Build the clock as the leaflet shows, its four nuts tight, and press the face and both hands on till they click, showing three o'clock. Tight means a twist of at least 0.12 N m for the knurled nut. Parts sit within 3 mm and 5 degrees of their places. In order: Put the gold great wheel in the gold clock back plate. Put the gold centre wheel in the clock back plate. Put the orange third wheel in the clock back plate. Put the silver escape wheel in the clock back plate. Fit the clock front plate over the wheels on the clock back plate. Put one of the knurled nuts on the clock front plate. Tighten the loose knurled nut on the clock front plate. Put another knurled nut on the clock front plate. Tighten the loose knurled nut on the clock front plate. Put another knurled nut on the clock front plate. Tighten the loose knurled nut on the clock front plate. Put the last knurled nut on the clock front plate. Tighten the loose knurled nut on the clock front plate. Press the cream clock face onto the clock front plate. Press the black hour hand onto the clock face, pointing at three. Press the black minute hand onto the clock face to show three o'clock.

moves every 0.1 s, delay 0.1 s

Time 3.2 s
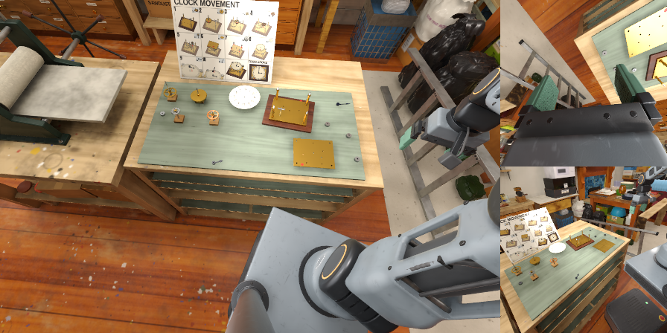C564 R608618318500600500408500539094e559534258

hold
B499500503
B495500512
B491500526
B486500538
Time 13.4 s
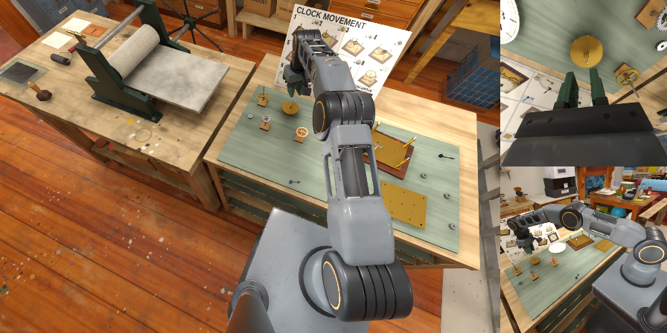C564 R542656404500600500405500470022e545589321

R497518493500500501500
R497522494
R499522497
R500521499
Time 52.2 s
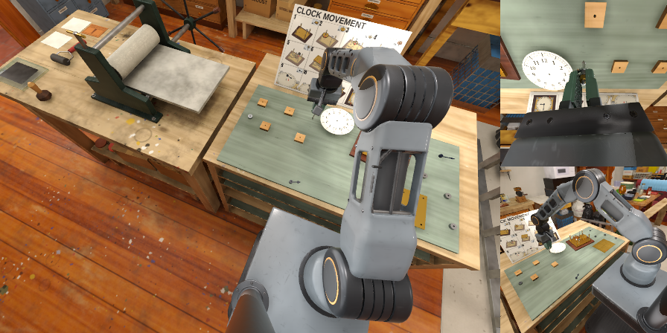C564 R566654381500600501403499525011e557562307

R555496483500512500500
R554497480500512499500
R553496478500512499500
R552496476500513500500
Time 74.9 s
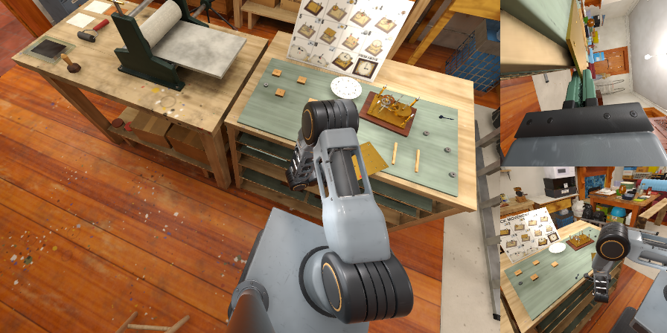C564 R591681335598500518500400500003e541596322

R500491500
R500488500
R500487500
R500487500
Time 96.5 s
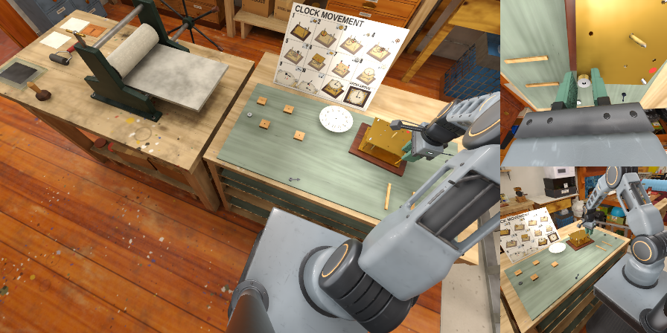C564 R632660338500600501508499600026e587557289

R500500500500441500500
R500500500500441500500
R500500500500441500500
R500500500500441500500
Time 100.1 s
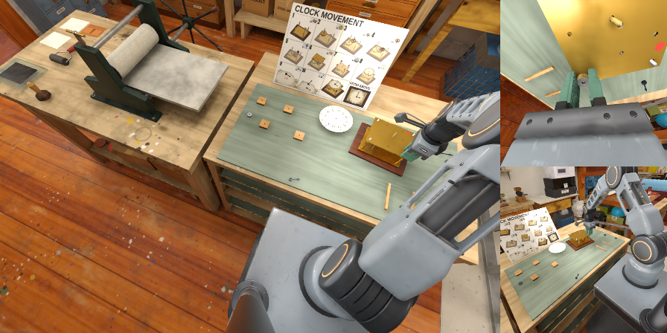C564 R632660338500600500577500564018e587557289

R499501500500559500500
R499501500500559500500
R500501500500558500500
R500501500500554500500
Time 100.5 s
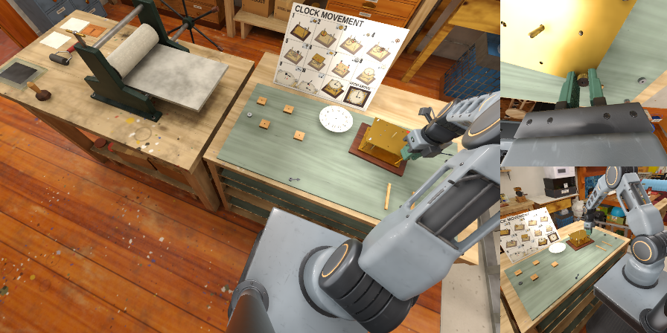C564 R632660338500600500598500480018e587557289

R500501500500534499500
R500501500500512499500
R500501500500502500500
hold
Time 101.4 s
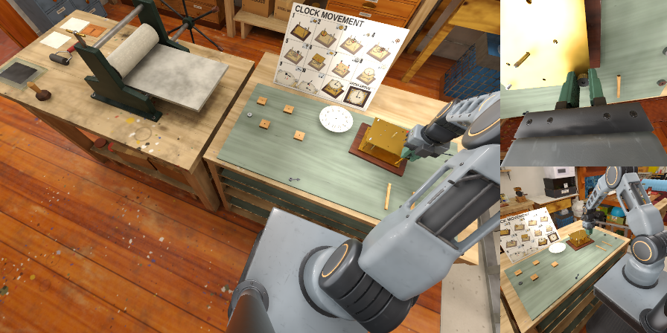C564 R632660338501600500592499462018e587557289

R500501501500442500500
R500500501500440500500
R500499500500441500500
R500499500500441500500
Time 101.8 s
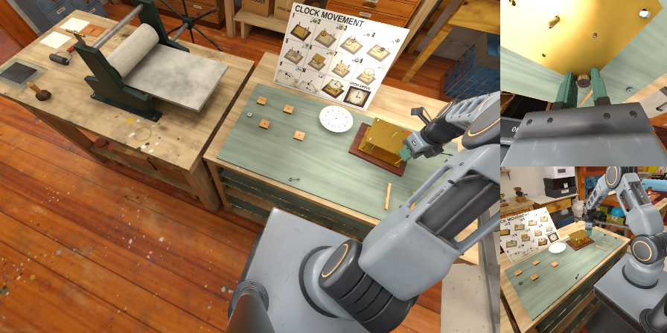C564 R632660338501600500589499546025e587557289

R500500500500441500500
R500500500500441500500
R500500500499442500500
R500500500499442500500
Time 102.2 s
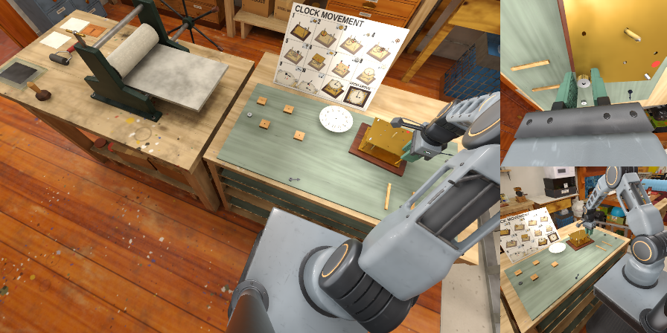C564 R632660338500600501519499598025e587557289

R500500500500441501500
R500500500500441501500
R500500500500441500500
R500500500500441500500
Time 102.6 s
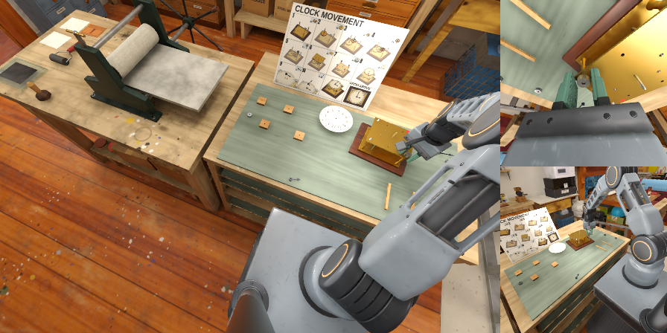C564 R632660338499600500435499576025e587557289

R500500500500442500500
R500500500500442500500
R500500500500441500500
R500500500500441500500
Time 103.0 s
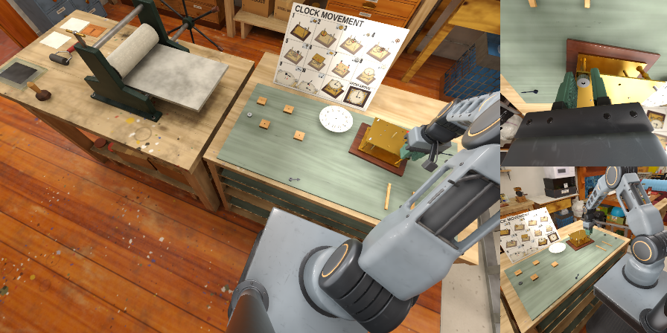C564 R632660338500600500400500497025e587558289

R500500500500442500500
R500500500500442500500
R500500500500441500500
R500500500500441500500
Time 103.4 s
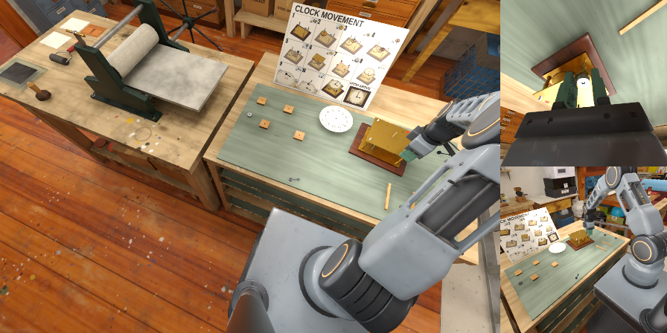C564 R632660338500600500440500420025e587558289

R500500500500441500500
R500500500500446500475
R500500499500469500500
R500500499500498500500
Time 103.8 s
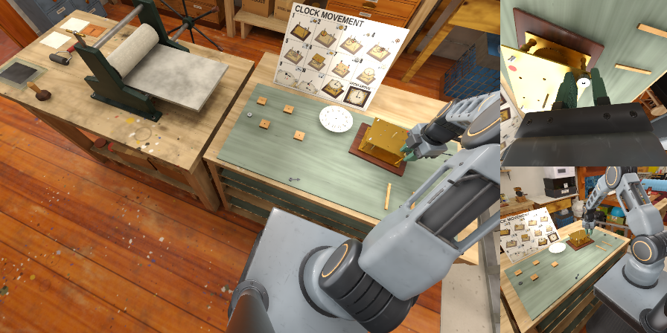C564 R632660338500600500517500402025e587557289

R500500500500527500500
R500500500500549500500
R500500500500558500500
R500500500500559500500
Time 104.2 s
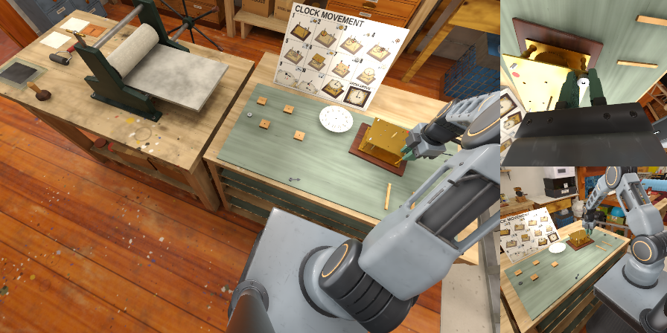C564 R632660338500600500469500405019e587558289

R500500499500559500500
R500500499500559500500
R500500499500558500500
R500500499500558500500
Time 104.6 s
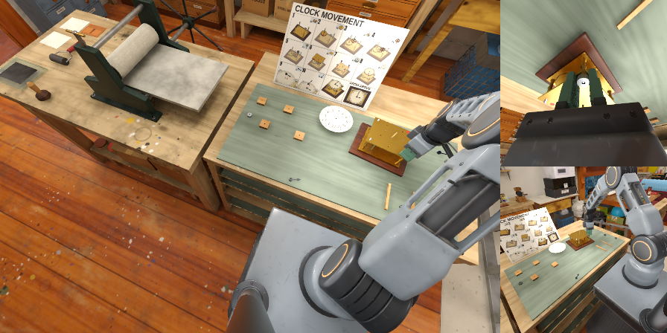C564 R632660338500600500406500465019e587558289

R500500499500559500500
R500500499500559500500
R499500499500559500500
R499500499500559500500
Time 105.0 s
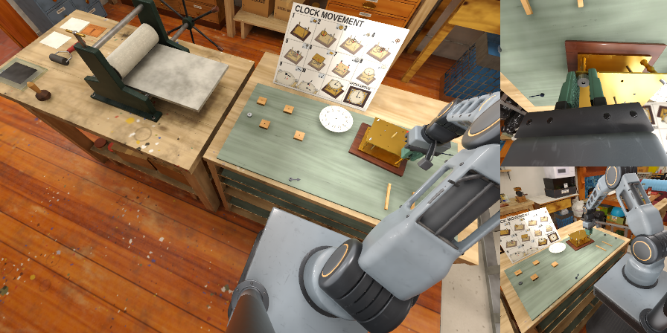C564 R632660338500600500414499551019e587558289

R499500499500558500500
R499500499500558500500
R499500499500559500500
R499500499500559500500
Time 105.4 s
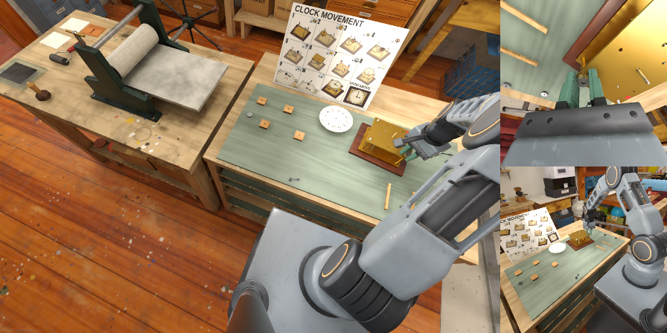C564 R632661338500600501487499599019e587557289

R499500500500559500500
R499500500500559500500
R499500500500558500500
R499500500500558500500
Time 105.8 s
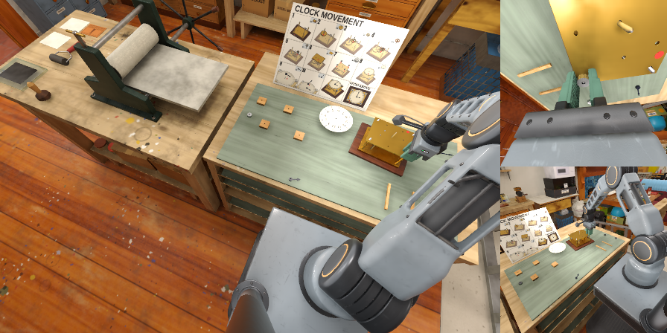C564 R632661338500600500569499572019e587557289

R499500500500559500500
R499500500500559500500
R500500500500559500500
R500500500500555500500
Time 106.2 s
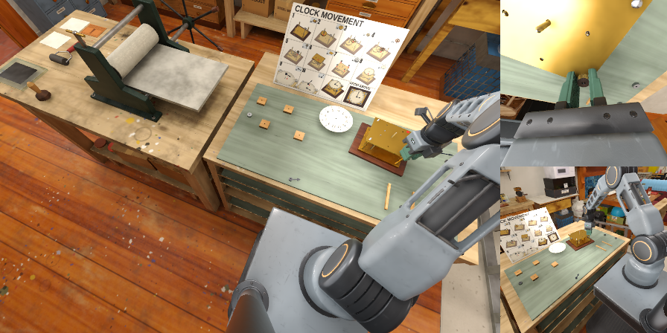C564 R632661338500600500600500491019e587557289

R500500500500533500500
R500500500500511500500
hold
hold
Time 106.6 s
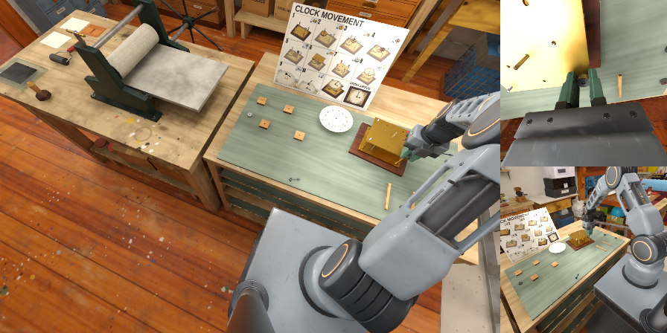C564 R632661338500600500587500451019e587557289

R500500500500497500514
R500500500500491500507
R500500501500471500500
R500500501500451500500
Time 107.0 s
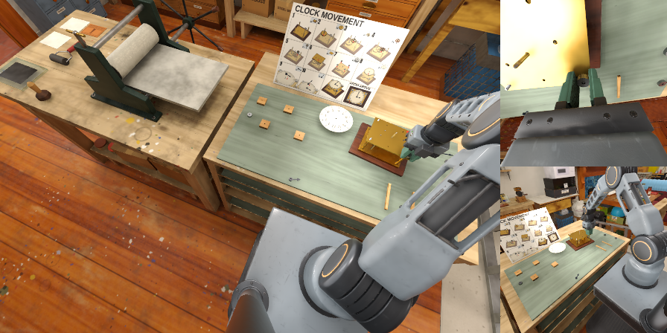C564 R632661338500600500593500462028e587558289

R500500500500443500500
R500500499500442500500
R500500500500441500500
R500500500500441500500
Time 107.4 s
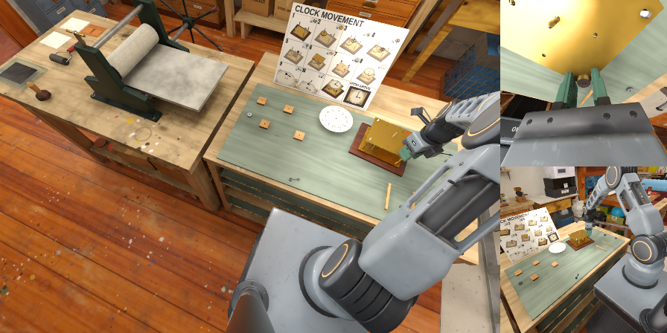C564 R632661338501600500594499535026e587557289

R500500500500441501500
R500500500500441501500
R500500500500442500500
R500500500500442500500
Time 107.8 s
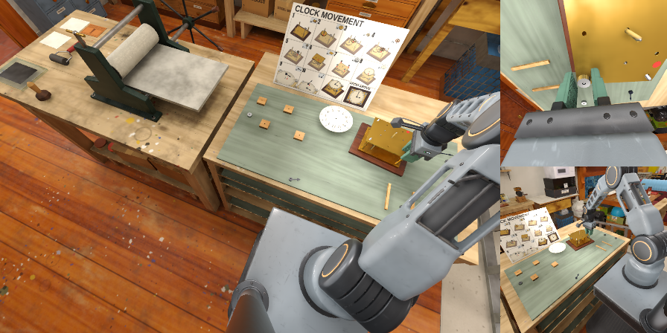C564 R632661338500600500519500598026e587557289

R500500500500441500500
R500500500500441500500
R500500500500441500500
R500500500500441500500
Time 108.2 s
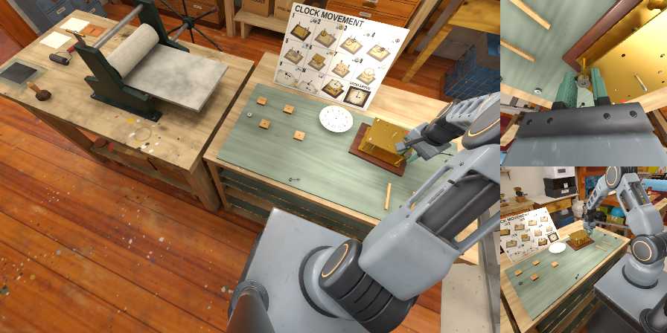C564 R632661338500600500435500576026e587558289

R500500500500442500500
R500500500500442500500
R500500500500441500500
R500500500500441500500
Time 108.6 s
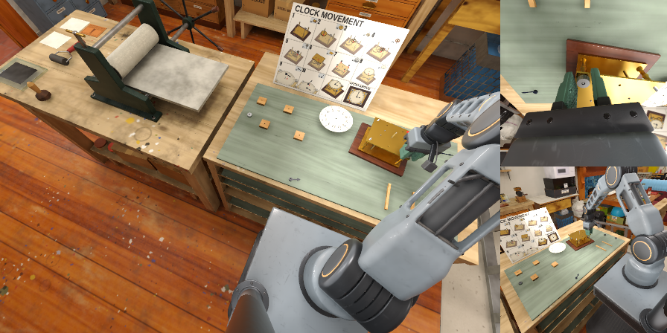C564 R632661338500600500400500497026e588558289

R500500500500441500500
R500500500500442500500
R500500500500442500500
R500500500500441500500
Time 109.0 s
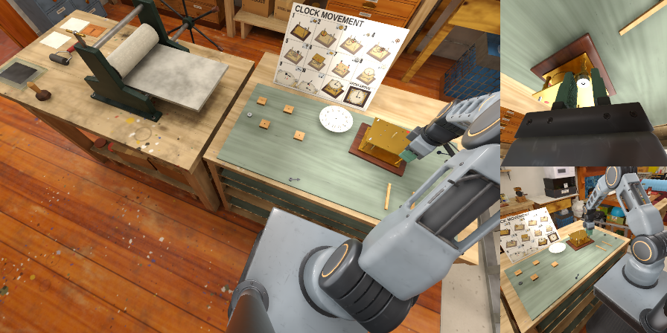C564 R632661338500600500440500420026e588558289

R500500500500441500500
R500500500500446500474
R500500500500469500500
R500500500500498500500
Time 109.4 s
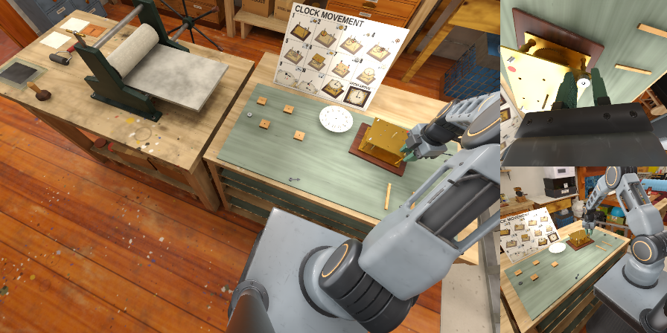C564 R632661338500600500517500402024e587558289

R500500500500527500500
R500500500500549500500
R500500500500557499500
R500500500500559499500
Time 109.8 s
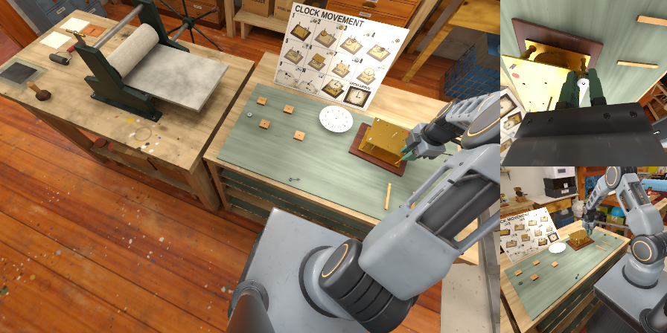C564 R632661338500600500469500405018e587558289

R500500500500559500500
R500500499500559500500
R500500499500559500500
R500500499500559500500
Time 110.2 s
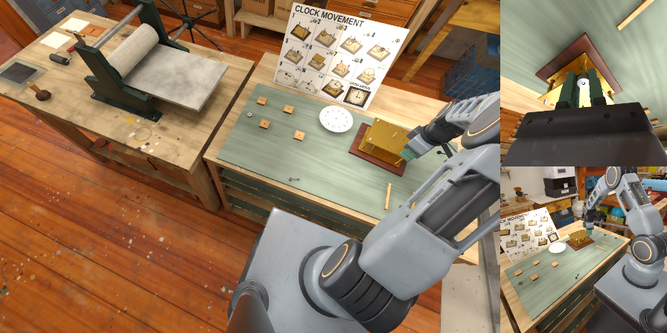C564 R632661338500600500406500465018e587558289

R500500499500558500500
R500500499500558500500
R499500500500559500500
R500500500500559500500
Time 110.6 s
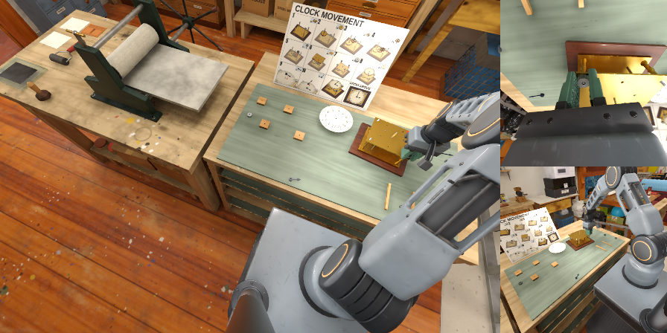C564 R632661338500600500414500551018e588558289

R500500500500559500500
R500500500500559500500
R500500500500559500500
R500500500500558500500
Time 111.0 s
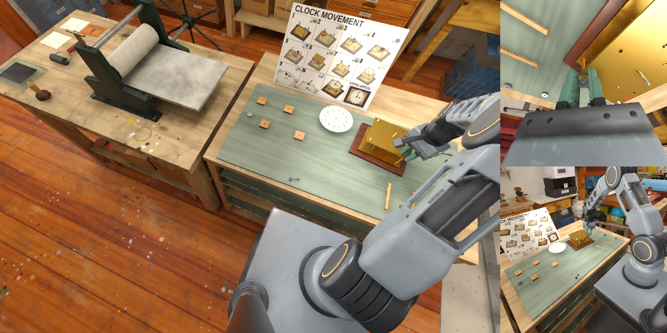C564 R632661338500600500487500599018e588558289

R500500500500558499500
R500500500500559499500
R500500500500559500500
R500500500500559500500
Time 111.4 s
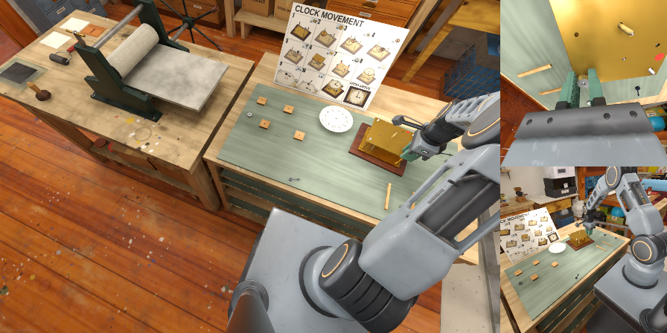C564 R632661338500600500569500572018e587558289

R500500499500559500500
R500500499500558500500
R500500499500558500500
R500500499500555500500
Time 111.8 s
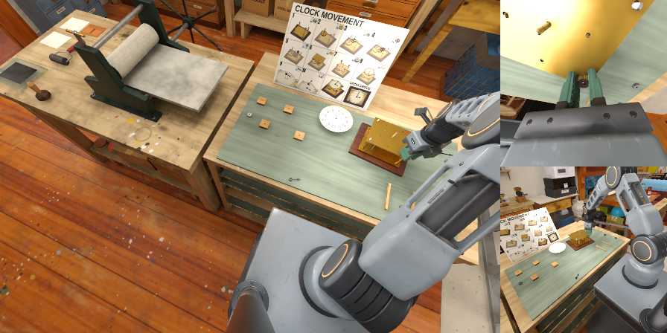C564 R632661338500600500600500491018e587558289

R500500499500534499500
R500500499500512499500
hold
hold
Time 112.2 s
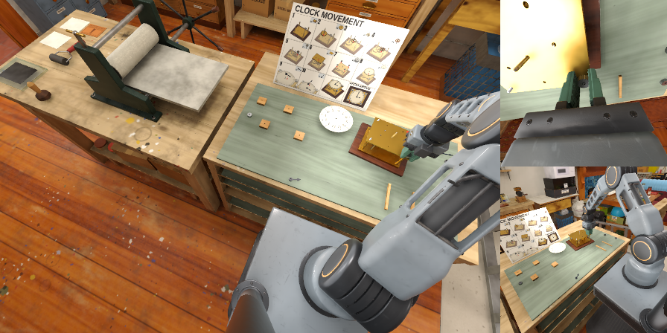C564 R632661338501600500587500451018e587558289

R499500499500496500515
R499500499500490500508
R500500499500471500500
R500500499499451500500
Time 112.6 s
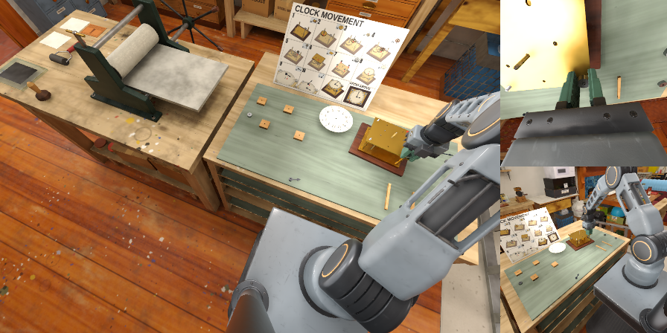C564 R632661338500600500592500462018e587558289

R500500499499442500500
R500500500500440500500
R500500501500441500500
R500500500500441500500
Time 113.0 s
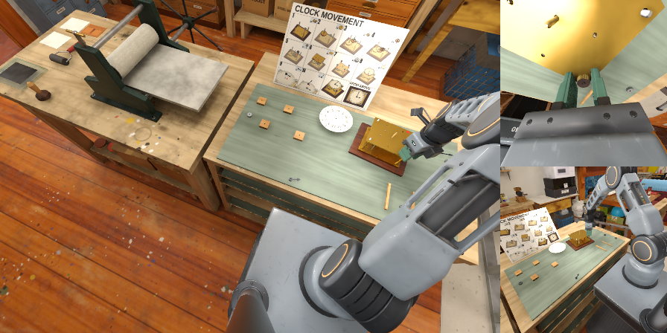C564 R632661338501600500589499546026e587558289

R500500500500441501500
R500499500500441501500
R500500500500442500500
R500500500500442500500
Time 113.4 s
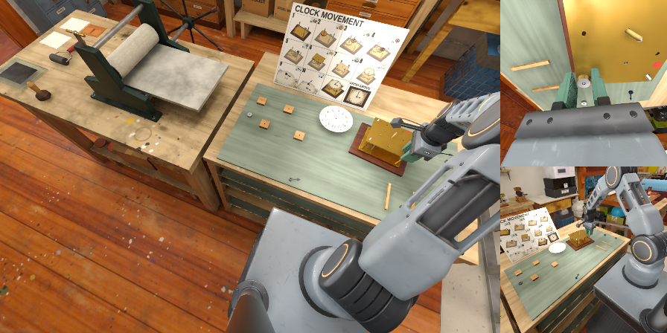C564 R632661338500600500519500598026e587558289

R500500500500441500500
R500500500500441500500
R500500500500441500500
R500500500500441500500
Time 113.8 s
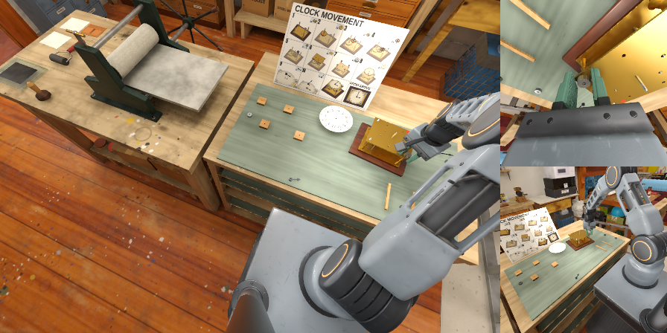C564 R632661338500600500435500576026e588558289

R500500500500442500500
R500500500500442500500
R500500500499441500500
R500500500499441500500
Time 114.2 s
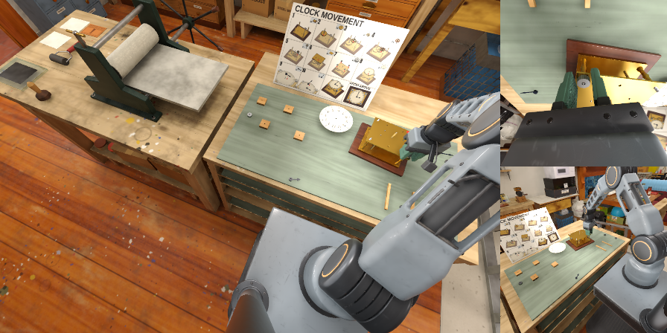C564 R632661338500600500400500497026e588558289

R500500500500441500500
R500500500500441500500
R500500500500442500500
R500500500500442500500
